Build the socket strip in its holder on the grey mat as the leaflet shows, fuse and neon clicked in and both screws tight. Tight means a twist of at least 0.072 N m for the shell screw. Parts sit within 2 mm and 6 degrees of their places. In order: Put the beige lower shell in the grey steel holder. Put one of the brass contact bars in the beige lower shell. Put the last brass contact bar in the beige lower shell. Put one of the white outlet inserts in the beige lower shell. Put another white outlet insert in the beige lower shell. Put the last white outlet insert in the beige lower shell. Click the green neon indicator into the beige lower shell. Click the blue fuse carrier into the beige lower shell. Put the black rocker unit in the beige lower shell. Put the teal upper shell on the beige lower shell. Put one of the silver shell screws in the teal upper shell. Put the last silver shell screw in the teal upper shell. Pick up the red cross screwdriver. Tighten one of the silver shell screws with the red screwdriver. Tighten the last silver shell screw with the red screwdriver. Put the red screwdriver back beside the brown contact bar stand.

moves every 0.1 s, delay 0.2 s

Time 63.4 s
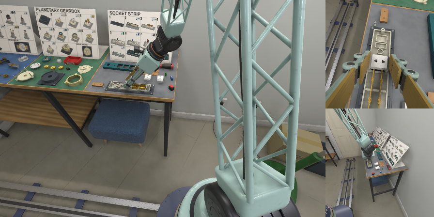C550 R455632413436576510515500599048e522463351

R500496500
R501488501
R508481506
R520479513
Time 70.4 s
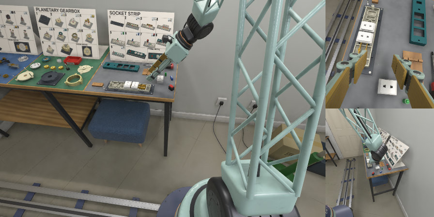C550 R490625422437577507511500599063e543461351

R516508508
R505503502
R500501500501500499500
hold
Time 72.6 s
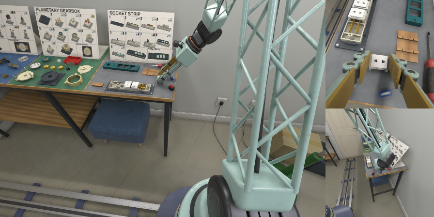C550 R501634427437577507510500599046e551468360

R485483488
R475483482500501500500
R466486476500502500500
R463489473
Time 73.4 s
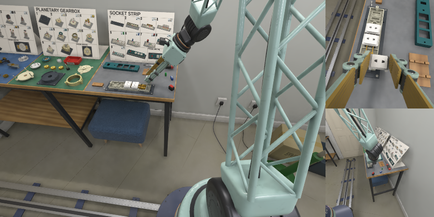C550 R483625415438578509513499599046e539458346

R495508496
hold
R500500500
hold
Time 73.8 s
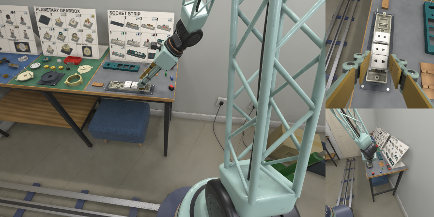C550 R476627410438578509514500599046e535458345

hold
hold
R500501500
R500503500500501500500
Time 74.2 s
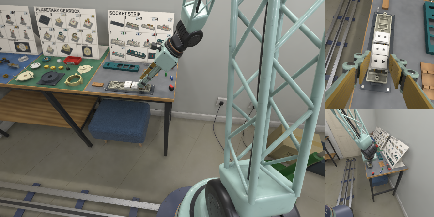C550 R476627410437578509514500599046e535458346

R500506500
R500509500
R500510500
R500509500
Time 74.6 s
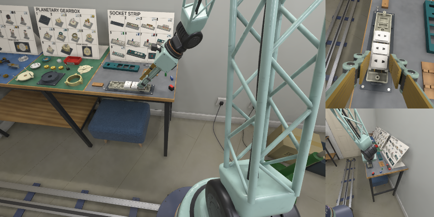C550 R476629410438578509515500599046e535458347

R500506500
hold
hold
hold
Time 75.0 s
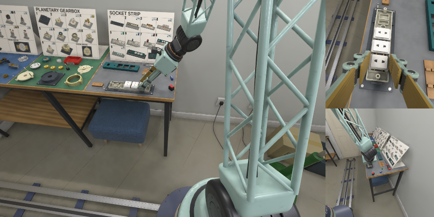C550 R476632410438578509515500599046e535460349

R500501501500500500514
R500501501500500500508
hold
hold
R500498500
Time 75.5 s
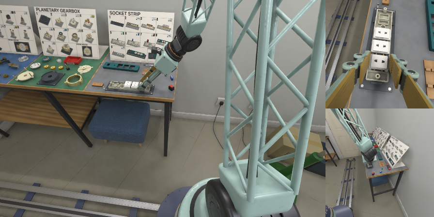C550 R476632410438578509515500599051e534460350

R500491500
R501484501
R509478507500502500500
R517478516500504500500
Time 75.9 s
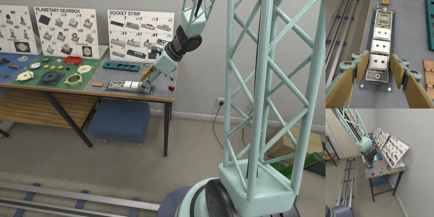C550 R476631410437577509515500599055e535460349

R528485525500506501500
R534495533500508501500
R538501537500509501500
R538503536501509500500
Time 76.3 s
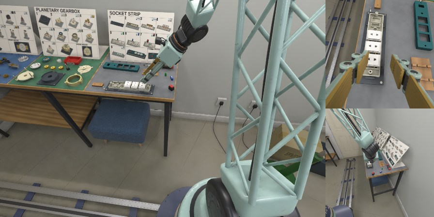C550 R482622416438577513520500598055e539456344

R539506536501509500500
R537508534501509500500
R531511528501508500500
R521512521501507499500
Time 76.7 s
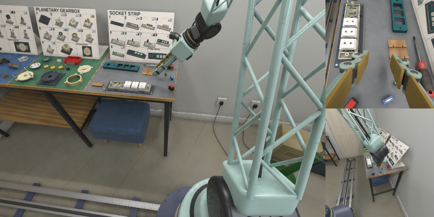C550 R499623430439577520531501595055e548459349

R511509511
hold
hold
R500500500
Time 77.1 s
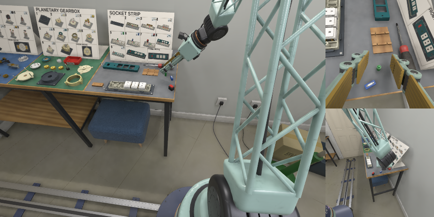C550 R508627439440576524539501592055e553464354

R500501500500500500474
R500507500500500500500
R500513500
R500516500
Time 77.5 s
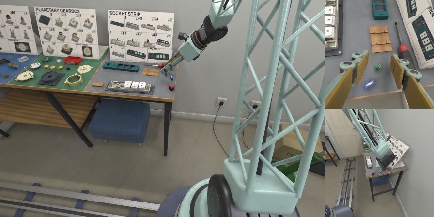C550 R508628439441577525540500592055e553463354

R500513500
R500508500
R500503500
hold
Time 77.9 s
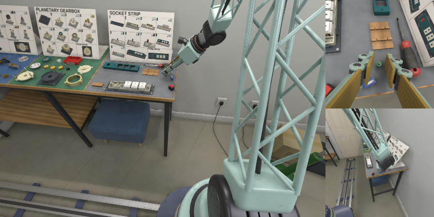C550 R508633439441577525540500592029e553466358

hold
R500500500500500500472
hold
hold
hold
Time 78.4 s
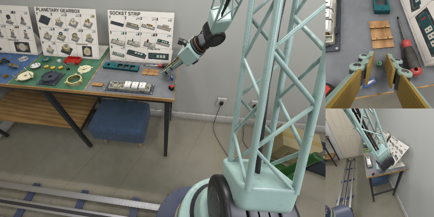C550 R508634439441577526540500592029e553467359

hold
hold
R499499500
R497492499
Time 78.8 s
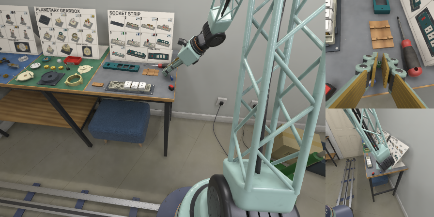C550 R508634439441577526540500592011e553467359

R493485497500499500500
R479483491500497500500
R464485486500496500500
R454489481500495500500
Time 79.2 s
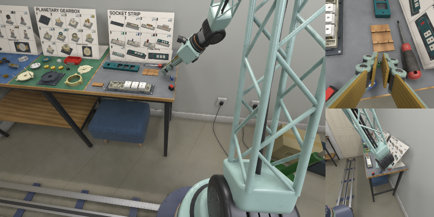C550 R506630438441577525539500592011e552465356

R452491479500494500500
R450494479500493501500
R450494479500493501500
R450496480499493502500
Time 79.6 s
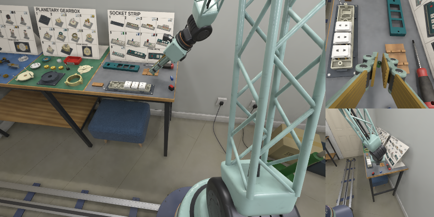C550 R487626431440577521532499595011e542461350

R450498480499493502500
R450498480500493502500
R450499479500494501500
R452500480500494501500
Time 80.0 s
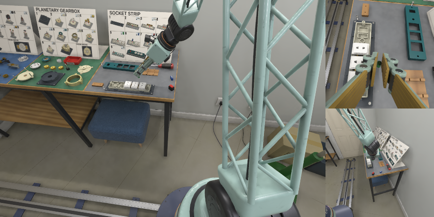C550 R466624422438577515523500597011e531459347

R455503482500494501500
R471510488
R487517495
R499514499
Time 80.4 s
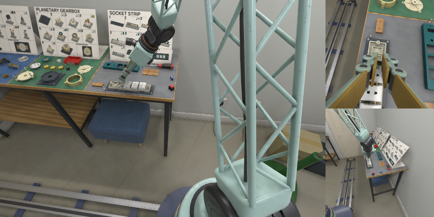C550 R447625415438578510515499599011e519459345

hold
hold
hold
R499502500
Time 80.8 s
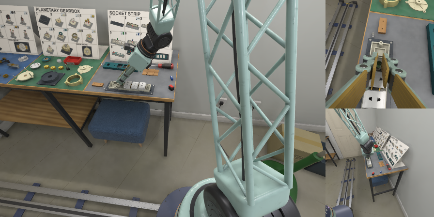C550 R445629414436576510515500599011e517462349

R499503500
R500505500
R500506500
R500507500
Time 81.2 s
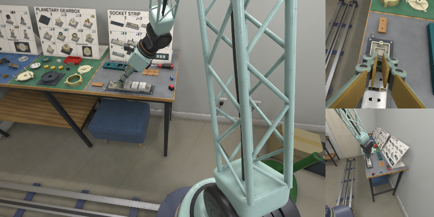C550 R445630414437577510515500599011e517463349

R500507500
R500504500
hold
hold
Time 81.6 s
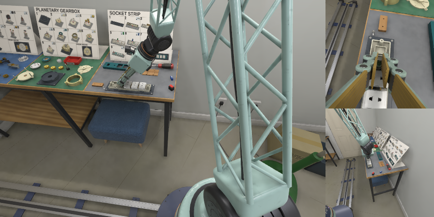C550 R445632414436576510515499599010e516464351

R499501500500500500500
R499499500
hold
hold
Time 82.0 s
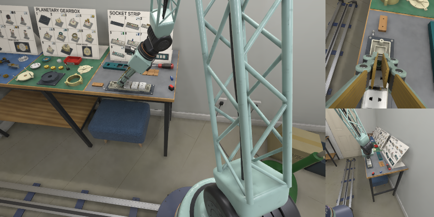C550 R445632414436576510515500599010e516464351

R500499501
hold
R500500500
R499501500
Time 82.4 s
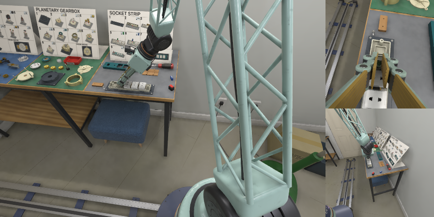C550 R445632414436577509515500599010e516464351

hold
hold
R500501500500500500532
hold
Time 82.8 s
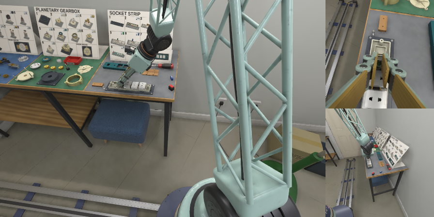C550 R445632414437577509515500599010e516464351

hold
hold
hold
R500500500
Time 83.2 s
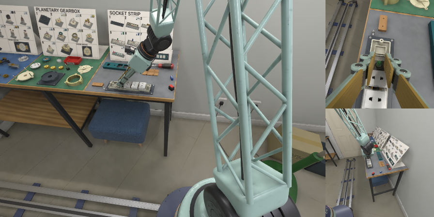C550 R445632414436577510515500599031e516464351

R500495500
R500486500
R510482503500498500500
R529486508500496500500
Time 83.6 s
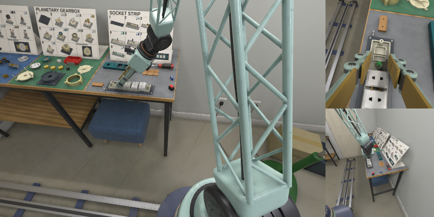C550 R445631414436577510515500599043e516464351

R545492512500494500500
R552495513499493500500
R553498514499492499500
R554500515499492499500
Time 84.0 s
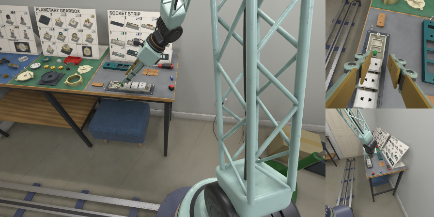C550 R458625417436577507509499600043e524461349

R554501514499492499500
R555502515500492499500
R555502514500492499500
R554502514499492499500
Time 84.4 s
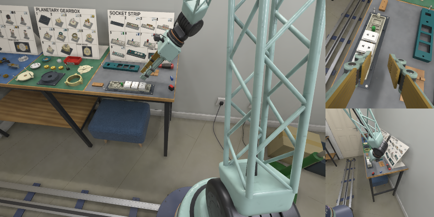C550 R480625423436577499498500600043e537463354

R553504514499492499500
R554505514499492499500
R549505512500493499500
R540508511500495498500
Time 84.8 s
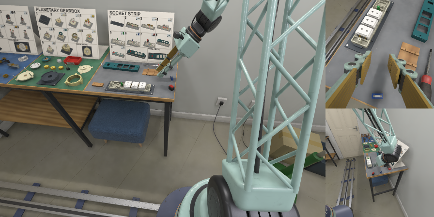C550 R503625428436577492487500599043e550468360

R526509507500496498500
R512505503
hold
hold
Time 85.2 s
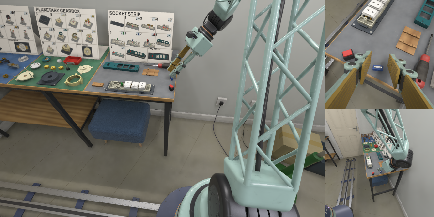C550 R518628431438577487480500598043e559473365

hold
R500506500
R500512500500499500500
R500516500
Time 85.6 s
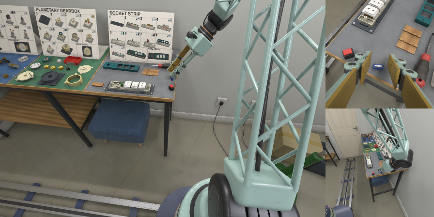C550 R518628431438578487480500598043e560473366

R500514500500499500500
R500509499
R500504500
hold
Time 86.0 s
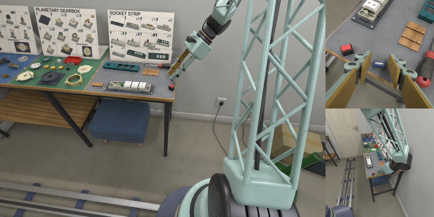C550 R518634431438577486478500598043e560476369

hold
R500500500500500500460
R500500500500500500460
R500500500500500500460
R500500500500500500460
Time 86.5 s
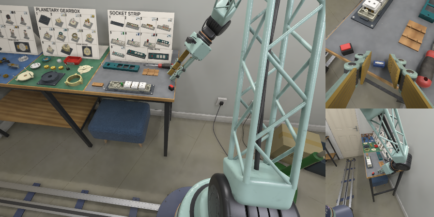C550 R518634431438578486478500598043e560477370

hold
R500500500
R499499500
R494493499
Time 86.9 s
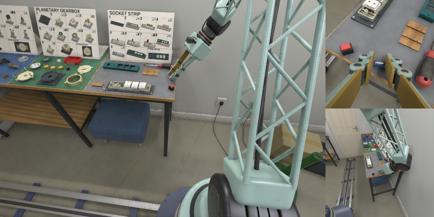C550 R518634431438577486478500598027e560477370

R487486497500502500500
R473482493500504500500
R460483490500506500500
R451485488500506500500
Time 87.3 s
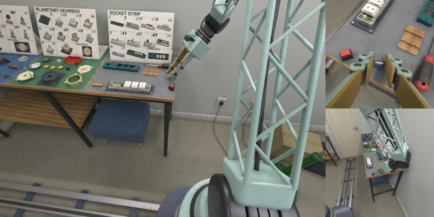C550 R514631431438578487480500598027e558475368

R448487488500507500500
R447489488500507501500
R446491487500508501500
R446493487501508502500
